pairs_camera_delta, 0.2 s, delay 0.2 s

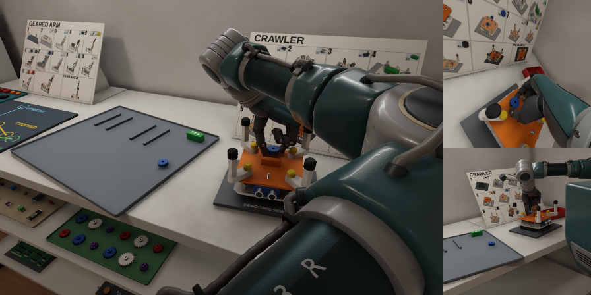R 111 1 559, 1 85 53, 98 -10 14, 12, tips 15 28 124, 15 65 125, 7 44 74, -10 40 65, -21 39 59. Camera 377, -1 -85 -53

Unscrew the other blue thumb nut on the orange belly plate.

position x=+1 y=+0 z=+1 rotation rx=-0.6 ry=-31.3 rz=-19.3 grip=-12 thumb thumb_x=+1 thumb_y=+17 thumb_z=-4 index index_x=+2 index_y=-15 index_z=-4 middle middle_x=+0 middle_y=+0 middle_z=-5 ring ring_x=+0 ring_y=+0 ring_z=-5 little little_x=+1 little_y=+1 little_z=-3
